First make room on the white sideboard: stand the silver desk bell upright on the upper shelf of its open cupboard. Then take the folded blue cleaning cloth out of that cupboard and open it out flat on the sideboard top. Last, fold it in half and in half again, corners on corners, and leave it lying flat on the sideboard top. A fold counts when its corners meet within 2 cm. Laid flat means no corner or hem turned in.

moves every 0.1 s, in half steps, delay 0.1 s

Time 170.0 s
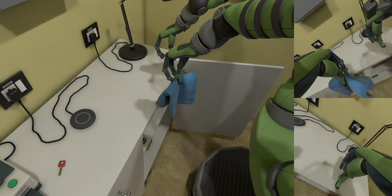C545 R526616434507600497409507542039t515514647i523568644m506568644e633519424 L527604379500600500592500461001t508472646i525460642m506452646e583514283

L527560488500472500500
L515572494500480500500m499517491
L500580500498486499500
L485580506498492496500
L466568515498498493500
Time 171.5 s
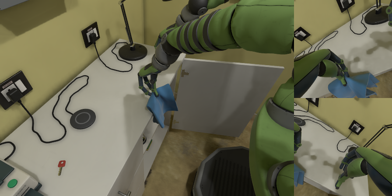C545 R526616435507600497409507542039t515514647i523568644m506568644e633519424 L506630389518598492592480466000t508472646i524460642m505453646e561526306

L431512531497506488500
L433512529497506488500
L434510530497504488500
L433510529497504488500
L434510530497504488500
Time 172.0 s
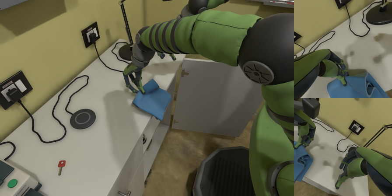C545 R526616435507600497409507542039t515514647i523568644m506568644e633519424 L493632395527596489588471463000t508472646i524460642m505453646e549536313

L434510530494504488500
L434512530494502488500
L434512530494502488500
L435512529496502489500
L439510527496502489500
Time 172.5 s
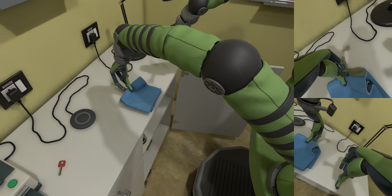C545 R526616435507600497409507542039t515514647i523568644m506568644e633519424 L480634401535592484585462463000t508472646i524460642m505453646e539551323

L447510523497502490500
L466506515498502493500
hold
hold
L500498500
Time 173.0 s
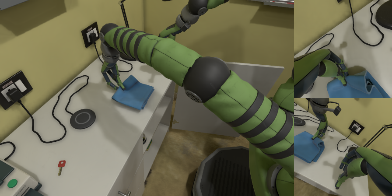C545 R526616435507600497409507542039t515514647i523568644m506568644e633519424 L472636404539590482582457463000t508472646i524460642m505453645e534566332

hold
hold
L501498498
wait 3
L501498496
hold
hold
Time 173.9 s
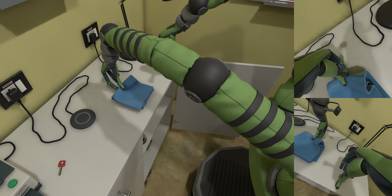C545 R526616435507600497409507542039t515514647i523568644m506568644e633519424 L472636404539590482582457463000t508472646i524460642m505453645e534567332

hold
L503498500498500499500
hold
hold
L501498498t508468497i494511493m500513493
Lt507486500i497498498m501500496
